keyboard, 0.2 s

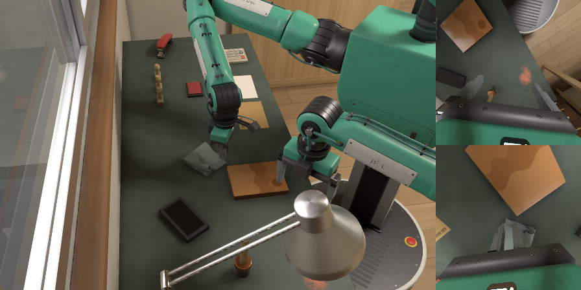R 29 884 900, 1 100 2, -33 2 -95, 17. L 206 730 627, 0 100 0, 81 0 -59, 110. Camera 934, 1 69 73, 100 -1 0

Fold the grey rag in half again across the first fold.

R> d1 f2 s3 i1 q18
